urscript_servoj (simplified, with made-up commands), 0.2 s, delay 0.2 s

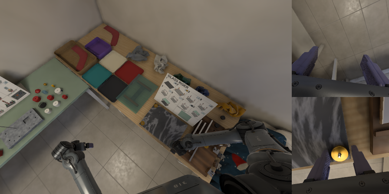R joints 17 48 -95 102 -21 -52 -14, 123 -210 33, 1 -1 -100, -82 -57 0, 48. L joints -14 -5 24 108 16 -93 -41, 304 395 162, 0 0 -100, 0 100 0, 94. Torso joints 638. Base. Head -17 68. Camera 215 -17 986, 36 -11 -92, -30 -96 0
right: servoj([0.2911, 0.8342, -1.6514, 1.7795, -0.3706, -0.9073, -0.2517])
right: rq_move(126)
left: servoj([-0.2427, -0.0938, 0.4156, 1.8779, 0.2851, -1.6202, -0.7100])
left: rq_move(0)
set_torso([0.638])
set_base([0.000, 0.000, 0.0000])
set_head([-0.3006, 1.1787])

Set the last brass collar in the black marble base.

right: servoj([0.2914, 0.8604, -1.6425, 1.8227, -0.3885, -0.9236, -0.2401])
right: rq_move(121)
left: servoj([-0.2432, -0.0946, 0.4144, 1.8778, 0.2853, -1.6195, -0.7093])
set_base([0.000, 0.000, -0.0002])
